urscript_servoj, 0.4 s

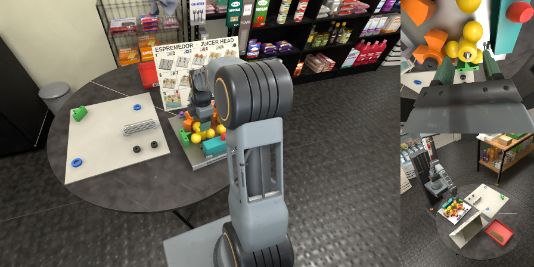R joints 6 23 101 0 55 -101, 511 -46 126, 0 0 -100, -100 -8 0, 59. Torso joints 379. Base. Head -20 49. Camera 13 140 665, 62 -23 -75, -34 -94 0
servoj([0.1036, 0.4081, 1.7706, 0.0027, 0.9656, -1.7576])
rq_move(96)
set_torso([0.379])
set_base([0.000, 0.000, 0.0000])
set_head([-0.3509, 0.8509])

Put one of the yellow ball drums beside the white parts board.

servoj([0.1012, 0.4324, 1.7838, -0.0020, 0.9293, -1.7524])
rq_move(120)
set_base([0.000, 0.000, 0.0001])
set_head([-0.3535, 0.8504])
